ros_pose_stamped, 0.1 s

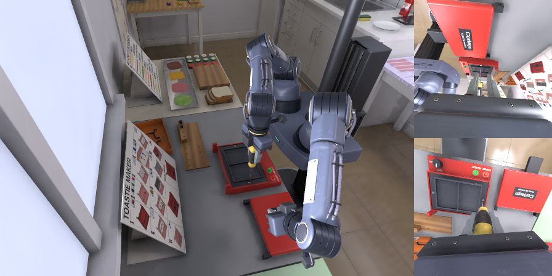R 379 265 1014, -2 0 -100, -25 97 1, 29. L 387 484 1007, 0 -70 -71, 100 0 0, 18. Base. Camera 662 840 1691, -14 -71 -69, -98 20 -1
right_pose: {position: {x: 0.3792, y: 0.2647, z: 1.0143}, orientation: {x: 0.126, y: -0.992, z: -0.002, w: 0.011}}
right_gripper: {position: 0.0292}
left_pose: {position: {x: 0.3873, y: 0.4843, z: 1.0067}, orientation: {x: 0.654, y: 0.654, z: -0.270, w: 0.269}}
left_gripper: {position: 0.0181}
base: {forward: 0.0000, left: 0.0000, turn_left: 0.000}

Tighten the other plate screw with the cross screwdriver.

right_pose: {position: {x: 0.3788, y: 0.2651, z: 1.0100}, orientation: {x: 0.114, y: -0.993, z: 0.001, w: 0.009}}
right_gripper: {position: 0.0003}
left_pose: {position: {x: 0.3876, y: 0.4844, z: 1.0066}, orientation: {x: 0.654, y: 0.654, z: -0.270, w: 0.269}}
base: {forward: -0.0001, left: -0.0001, turn_left: 0.000}
